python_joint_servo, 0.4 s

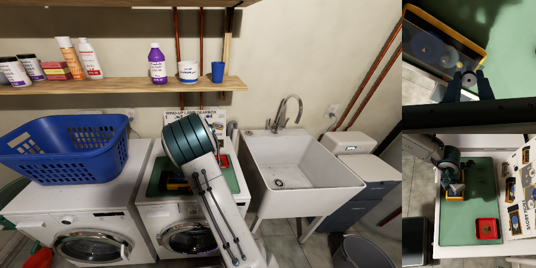R joints -40 37 -34 103 27 49 140, 554 128 94, 0 1 -100, 55 -84 0, 24. Torso joints 535. Base. Camera 12 142 715, 82 -7 -57, -9 -100 0
arm.servo_j([-0.696, 0.638, -0.597, 1.794, 0.469, 0.848, 2.436])
arm.gripper.move(0.024)
torso.move(0.535)
base.move(0.000, 0.000, 0.000)

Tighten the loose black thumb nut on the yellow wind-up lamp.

arm.servo_j([-0.632, 0.617, -0.509, 1.791, 0.399, 0.833, 2.137])
arm.gripper.move(0.039)
base.move(0.000, 0.000, 0.001)
